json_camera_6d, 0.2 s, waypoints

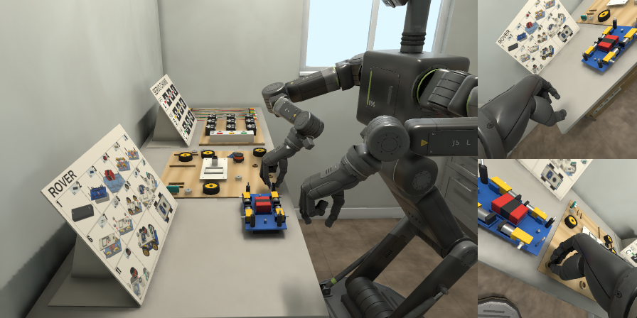R 114 81 1162, 0 93 38, -100 1 -1, 5, tips 15 37 124, 24 58 126, 7 57 125, -10 40 65, -21 39 58. L 167 128 747, 0 93 38, 97 8 -22, 15, tips 15 -26 124, 16 -68 125, 6 -44 74, -10 -40 66, -21 -39 60. Base. Camera 551, 0 -93 -38
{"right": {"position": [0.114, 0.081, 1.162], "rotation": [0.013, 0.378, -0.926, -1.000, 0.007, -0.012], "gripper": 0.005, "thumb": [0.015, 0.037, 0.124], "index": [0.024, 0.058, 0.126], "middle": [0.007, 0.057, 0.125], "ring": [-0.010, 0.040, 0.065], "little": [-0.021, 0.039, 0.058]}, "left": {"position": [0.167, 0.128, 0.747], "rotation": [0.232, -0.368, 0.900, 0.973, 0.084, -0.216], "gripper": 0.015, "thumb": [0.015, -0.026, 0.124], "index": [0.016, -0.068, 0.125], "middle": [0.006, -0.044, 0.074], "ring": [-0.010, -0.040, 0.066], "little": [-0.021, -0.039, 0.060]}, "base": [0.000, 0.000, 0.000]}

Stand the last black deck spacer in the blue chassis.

{"right": {"position": [0.114, 0.078, 1.161], "rotation": [0.013, 0.378, -0.926, -1.000, 0.007, -0.012], "gripper": 0.000, "thumb": [0.016, 0.044, 0.123], "index": [0.023, 0.054, 0.124], "middle": [0.006, 0.053, 0.124], "ring": [-0.010, 0.040, 0.062], "little": [-0.021, 0.039, 0.056]}, "left": {"position": [0.167, 0.128, 0.747], "rotation": [0.232, -0.369, 0.900, 0.973, 0.085, -0.216], "gripper": 0.014, "thumb": [0.015, -0.026, 0.124], "index": [0.015, -0.067, 0.125], "middle": [0.006, -0.043, 0.073], "ring": [-0.010, -0.040, 0.066], "little": [-0.021, -0.040, 0.059]}, "base": [0.000, 0.000, 0.000]}
